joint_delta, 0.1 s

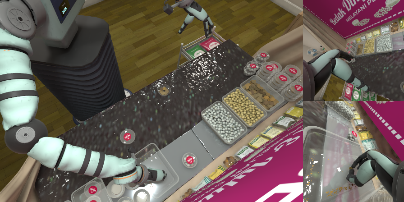R joints 32 66 -55 64 94 -23 0, 509 -492 2, 2 3 -100, 100 5 2, 1, tips 15 28 90, 16 47 92, 6 36 59. L joints 71 8 -31 83 67 -131 97, 560 -25 317, 0 0 -100, -100 0 0, 81, tips 13 10 103, 18 -89 104, 3 -89 105. Torso joints 293. Camera 509 -573 775, -9 47 -88, 98 19 0

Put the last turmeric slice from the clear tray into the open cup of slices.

R500500500499501500499499t500504499i501496498m500500498
